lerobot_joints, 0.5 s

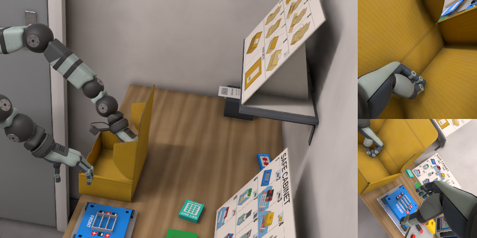R joints 143 24 29 107 25 7 -23, 586 -166 929, 17 3 -99, 97 16 17, 70, tips 12 -2 105, 18 80 106, 3 80 106, -11 81 102. L joints 111 3 11 64 -10 -6 -10, 692 91 794, 7 -23 -97, -96 25 -13, 0, tips 12 -33 101, 19 -39 104, 3 -36 102, -9 -37 99. Torso joints 614. Base. Camera 905 -1167 1812, -5 84 -54, 99 13 10
{"right_j1.pos": 142.8, "right_j2.pos": 24.2, "right_j3.pos": 28.9, "right_j4.pos": 106.6, "right_j5.pos": 25.0, "right_j6.pos": 6.6, "right_j7.pos": -22.7, "right_grip.pos": 86, "right_thumb_x.pos": 12.2, "right_thumb_y.pos": -2.0, "right_thumb_z.pos": 104.6, "right_index_x.pos": 17.8, "right_index_y.pos": 80.2, "right_index_z.pos": 105.8, "right_middle_x.pos": 3.1, "right_middle_y.pos": 80.1, "right_middle_z.pos": 105.7, "right_ring_x.pos": -10.8, "right_ring_y.pos": 81.1, "right_ring_z.pos": 102.4, "left_j1.pos": 110.5, "left_j2.pos": 2.8, "left_j3.pos": 11.3, "left_j4.pos": 64.0, "left_j5.pos": -10.1, "left_j6.pos": -5.9, "left_j7.pos": -9.8, "left_grip.pos": 0, "left_thumb_x.pos": 11.7, "left_thumb_y.pos": -33.2, "left_thumb_z.pos": 101.0, "left_index_x.pos": 19.2, "left_index_y.pos": -38.6, "left_index_z.pos": 104.3, "left_middle_x.pos": 3.2, "left_middle_y.pos": -36.5, "left_middle_z.pos": 102.1, "left_ring_x.pos": -9.4, "left_ring_y.pos": -37.0, "left_ring_z.pos": 99.5, "t1.pos": 613.8, "forward.pos": 0.0, "left.pos": 0.0, "turn_left.pos": 0.0}

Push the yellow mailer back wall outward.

{"right_j1.pos": 142.8, "right_j2.pos": 24.7, "right_j3.pos": 28.5, "right_j4.pos": 106.2, "right_j5.pos": 24.8, "right_j6.pos": 6.0, "right_j7.pos": -23.4, "right_grip.pos": 87, "right_thumb_x.pos": 12.4, "right_thumb_y.pos": -2.5, "right_thumb_z.pos": 104.6, "right_index_x.pos": 17.8, "right_index_y.pos": 80.4, "right_index_z.pos": 105.7, "right_middle_x.pos": 3.1, "right_middle_y.pos": 80.3, "right_middle_z.pos": 105.7, "right_ring_x.pos": -10.8, "right_ring_y.pos": 81.3, "right_ring_z.pos": 102.4, "left_j1.pos": 108.9, "left_j2.pos": 2.8, "left_j3.pos": 11.5, "left_j4.pos": 61.9, "left_j5.pos": -10.2, "left_j6.pos": -6.7, "left_j7.pos": -9.8, "left_grip.pos": 1, "left_thumb_x.pos": 11.5, "left_thumb_y.pos": -33.3, "left_thumb_z.pos": 99.9, "left_index_x.pos": 19.6, "left_index_y.pos": -40.2, "left_index_z.pos": 104.5, "left_middle_x.pos": 0.8, "left_middle_y.pos": -43.7, "left_middle_z.pos": 106.6, "left_ring_x.pos": -10.3, "left_ring_y.pos": -42.4, "left_ring_z.pos": 102.4, "t1.pos": 613.3, "forward.pos": 0.1, "left.pos": 0.0, "turn_left.pos": 0.0}
